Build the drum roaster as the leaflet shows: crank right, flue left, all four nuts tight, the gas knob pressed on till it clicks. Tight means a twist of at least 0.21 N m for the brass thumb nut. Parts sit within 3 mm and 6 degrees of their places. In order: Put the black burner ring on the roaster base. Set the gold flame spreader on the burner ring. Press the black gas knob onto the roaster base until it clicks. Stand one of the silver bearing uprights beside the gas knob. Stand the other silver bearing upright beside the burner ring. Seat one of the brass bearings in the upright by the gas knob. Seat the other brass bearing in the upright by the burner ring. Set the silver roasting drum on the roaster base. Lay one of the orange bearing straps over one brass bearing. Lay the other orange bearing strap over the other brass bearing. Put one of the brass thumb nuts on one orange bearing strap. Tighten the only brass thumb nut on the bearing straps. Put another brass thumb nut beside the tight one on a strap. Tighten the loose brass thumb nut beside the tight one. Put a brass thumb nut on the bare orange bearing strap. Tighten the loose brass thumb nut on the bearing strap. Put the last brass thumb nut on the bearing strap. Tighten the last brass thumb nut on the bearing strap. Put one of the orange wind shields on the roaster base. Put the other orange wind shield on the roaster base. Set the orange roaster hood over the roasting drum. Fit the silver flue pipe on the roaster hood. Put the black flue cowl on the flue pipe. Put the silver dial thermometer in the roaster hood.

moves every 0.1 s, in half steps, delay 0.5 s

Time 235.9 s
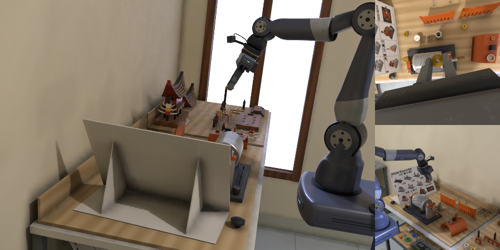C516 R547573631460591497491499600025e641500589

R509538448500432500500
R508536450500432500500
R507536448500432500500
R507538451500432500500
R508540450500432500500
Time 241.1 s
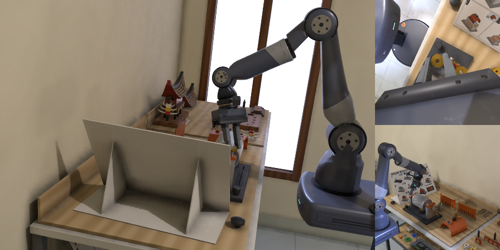C516 R553612588522591465416500446025e606507596

R502510504
R505510504
R505508504
hold
hold
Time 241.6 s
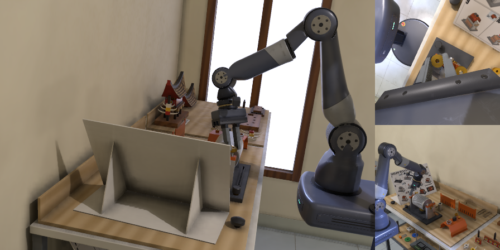C516 R553613588522591466416500446025e606507596

hold
R502498501500500500500
hold
hold
hold
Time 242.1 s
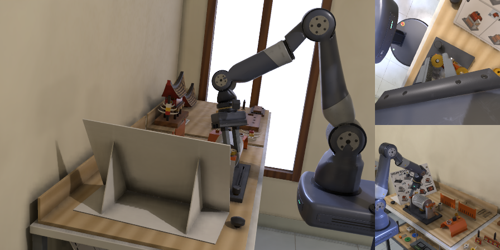C516 R553615587521591465416499446025e605508596

R502500501500500500515
R502500501500500500512
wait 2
R502500501507500504500
R500502503524498515500
R502502504539498525500
R502502504545500530500
R500504503541500526484
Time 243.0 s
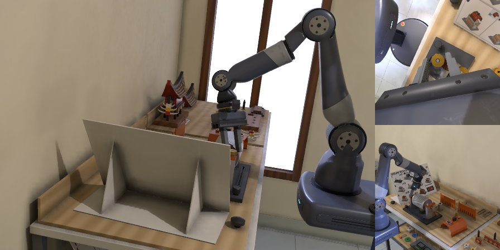C516 R553615588521591465416499446037e605508596

R499502502521500515500
hold
hold
hold
hold
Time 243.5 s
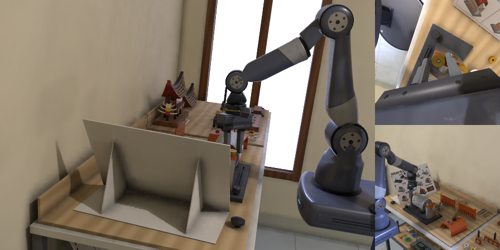C516 R553616589502600497416500446035e617503590

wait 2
R502500504500544500500
R502500504500588500500
R503500503501604498500
R503500503500604497500
R503500503498604499500
R503500503498604499500
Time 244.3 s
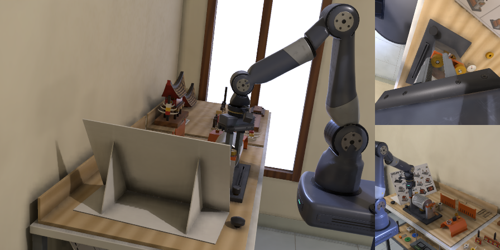C516 R552616588500600500414500449025e618503589

R503500503498604499500
R503500503498604499500
R503500503498604499500
R503500503498606499500
R503500503498606499500
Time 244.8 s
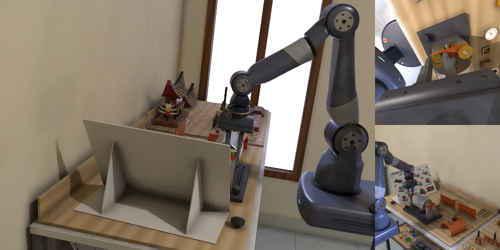C516 R552616588500600500409500542025e618503589

R504500501498604499500
R504500501498604499500
R504500501498606499500
R504500501498606499500
R504500501498604499500
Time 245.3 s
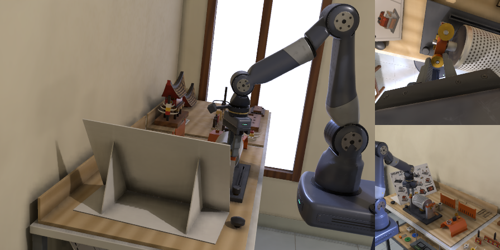C516 R552616588499600500484500599025e618503589

R503500500498604499500
R502500501498602499500
R502500501497604500500
R503500503497604500500
R503500503498604499500
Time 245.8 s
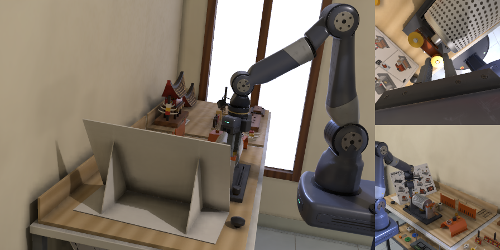C516 R553616588499600500574500568025e618503589

R503498503500604500500
R503500503500604500500
R502500501498604499500
R503500503498604499500
R503500503500596500514
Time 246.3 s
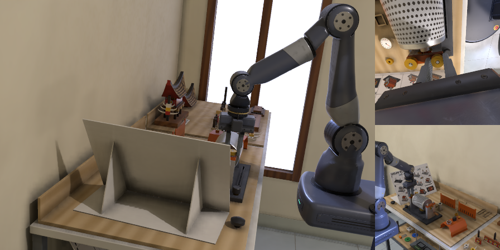C516 R552616588499600500597500477025e618503589

R502498501501560498509
R502498501500514500500
R500500500500460500500
R502500501500418500500
R502498501500400500500
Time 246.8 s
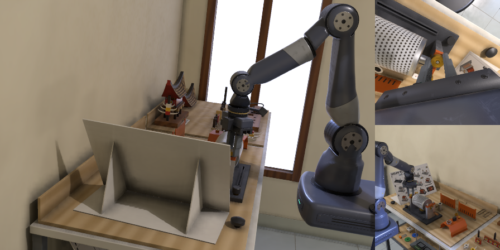C516 R552616588499600500535500406025e618503589

R502498501500396500500
R502498501500394500500
R500500500500396500500
R500500500500398500500
R502500501500398500500
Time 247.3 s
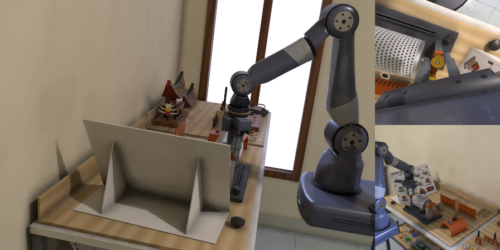C516 R552616588500600500556500417034e618503589

R502500501500396500500
R500500503500396500500
R499498502500398500500
R502498501500398500500
R503500500500396500500
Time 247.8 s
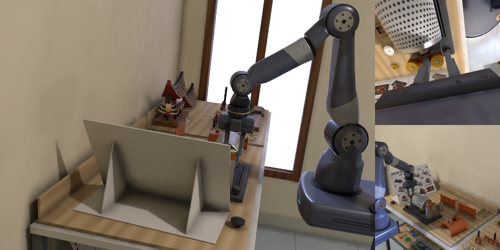C516 R553616588500600500600500501034e618503589

R502500501500396500500
R500498500500396500500
R502498501500396500500
R502500501500396500500
R502500501500396500500
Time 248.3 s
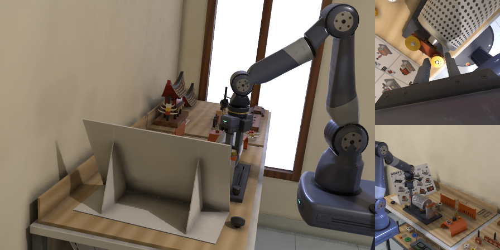C516 R553616588500600500555500584034e618503589

R502500501500396500500
R502498501500396500500
R500498500500396500500
R500498500500396500500
R502500501500396500500
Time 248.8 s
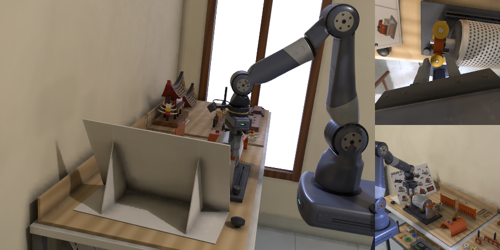C516 R553616589500600500461500592034e618503589

R502500501499398502500
R502500501499396502500
R500500500502396501500
R499500502502396501500
R502500501500404500487
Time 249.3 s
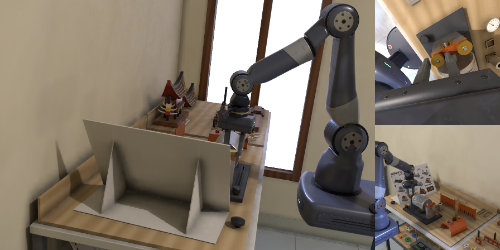C516 R552616589501600500402501518034e618503589

R502500501500442500500
R502500501500480500500
hold
hold
R500498500
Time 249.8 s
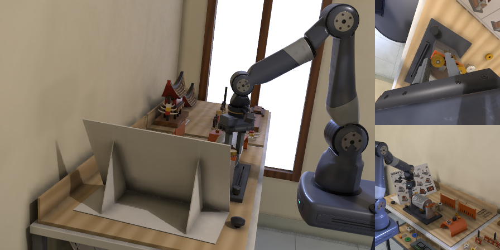C516 R552616588500600500430500428034e618503589

hold
hold
hold
R503498503500514500495
R502498501500530500500
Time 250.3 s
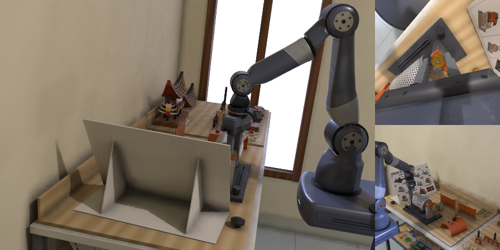C516 R552616588500600500443500418028e618503589

R502498501500534500500
R502498501500534500500
R502498501500534500500
R502496501500540500500
R502496501500564500500
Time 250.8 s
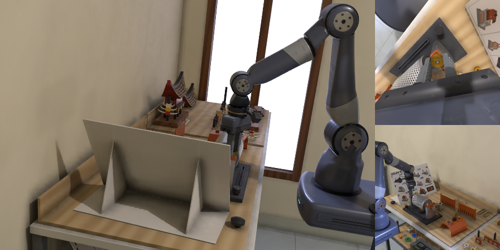C516 R552616588500600500435500424026e618503589

R503496503500590500500
R503496503500600500500
R503496503500602500500
R503498503498602499500
R502498501498604499500
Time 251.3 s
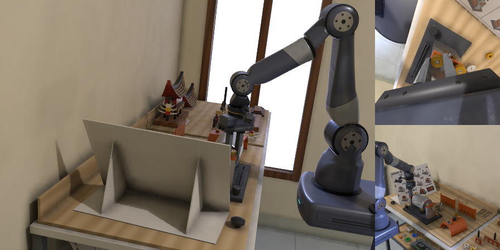C516 R552616588500600500409500458026e618503589

R502498501500604500500
R502498501500602500500
R502498501500604500500
R502498501500604500500
R502498501500604500500
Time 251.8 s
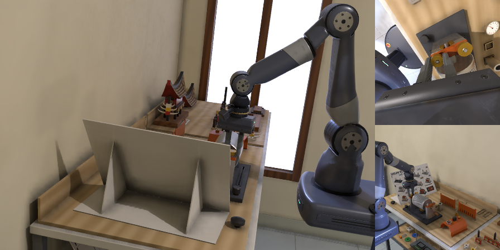C516 R552616589500600500414500551025e618503589

R502498501498604499500
R502498501498602499500
R502498501500602500500
R502498501500602500500
R502498501500602500500
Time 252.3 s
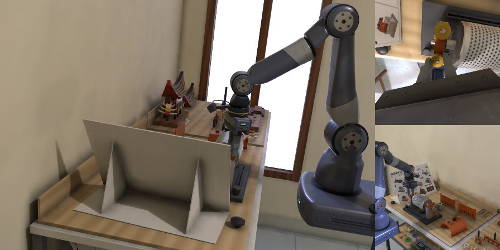C516 R553616588500600500495500600025e618503589

R502498501500604500500
R502498501500604500500
R503498503500604500500
R503498503500602500500
R503498503500602500500
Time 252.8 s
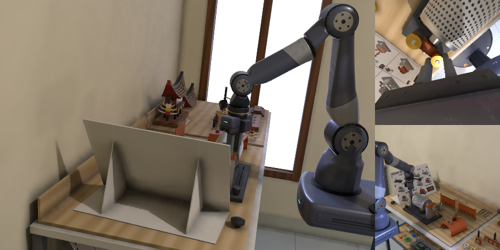C516 R553616588500600500580500560025e618503589

R503498503500604500500
R503498503500604500500
R503498503498602499500
R504498501498604499500
R504498501500596500515
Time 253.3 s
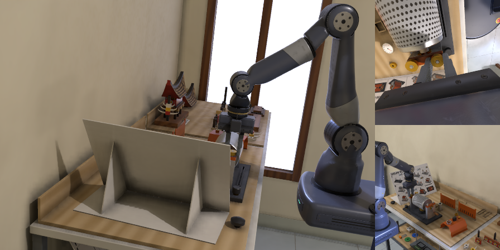C516 R552616588499600500595500468025e618503589

R504498501500560500509
R503498503500516500500
R499498502500462500500
R500500500500418500500
R502500501500398500500
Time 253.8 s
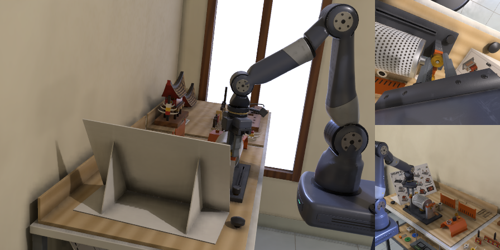C516 R552616588499600500528500404026e618503589

R502500501500396500500
R502498501500396500500
R502498501500396500500
R502498501500396500500
R502500501500396500500
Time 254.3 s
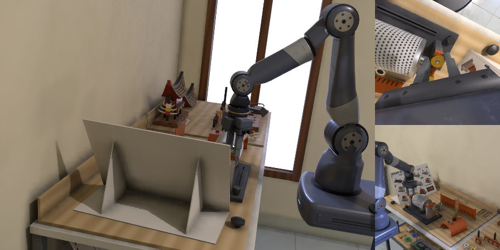C516 R552616588500600500564500423034e618503589

R500500500500398500500
R500500500500398500500
R502500501500398500500
R502500501499396502500
R502500501499396502500
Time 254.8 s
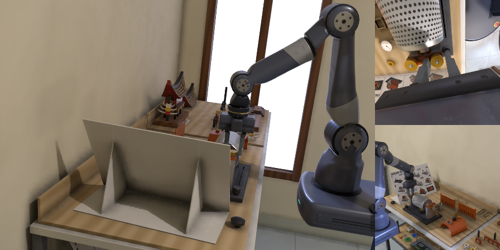C516 R553616588500600500599500511034e618503589

R502500501500398500500
R502500501502396501500
R502500501502396501500
R502498501500398500500
R500500500500398500500
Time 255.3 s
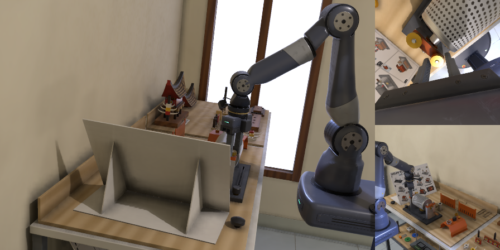C516 R553616588500600499546501589034e618503589

R500500500500396500500
R500500500500396500500
R500498503500396500500
R500498503500396500500
R502498501502396501500
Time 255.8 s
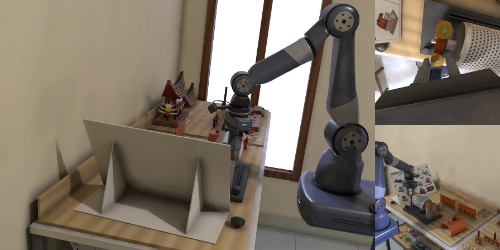C516 R553616589500600499452500588034e618503589

R502500501502396501500
R502498501500398500500
R500498500500398500500
R500500500500396500500
R502500501500404500487
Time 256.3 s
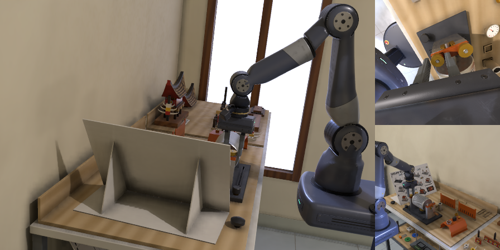C516 R552616589500600500400500508034e618503589

R502500501500442500500
hold
hold
hold
R503500503500516500494
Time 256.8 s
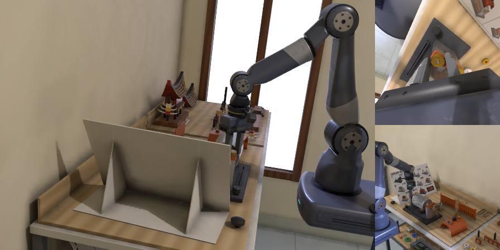C516 R552616588500600500436500423029e618503589

R503500503500530500500
R503500503500534500500
R503500503500536500500
R503500503500538500500
R503498503500542500500
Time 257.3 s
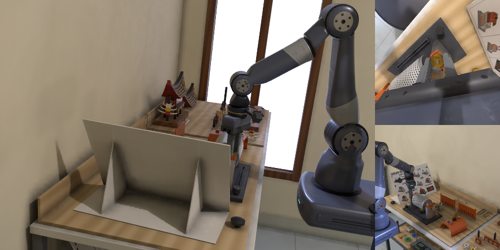C516 R552616588500600500440500420026e618503589

R503498503500564500500
R503498503500590500500
R503498503498604499500
R503498503498606499500
R503498503500606500500
